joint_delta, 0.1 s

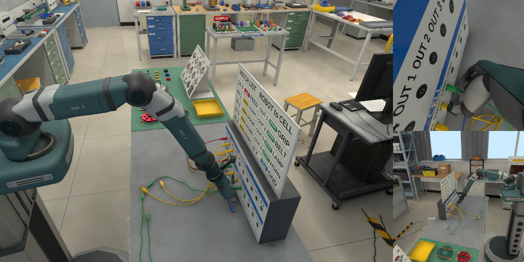R joints 10 73 79 -2 113, 728 -90 80, 68 44 -58, -10 -73 -68, 15, tips 17 26 107, 17 68 107, 7 44 73. Torso joints 822. Base. Camera 333 -722 889, 27 77 -58, 95 -32 1

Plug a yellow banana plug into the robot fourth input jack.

R503425636428427499t500500500i500500500m500500501 B500500500
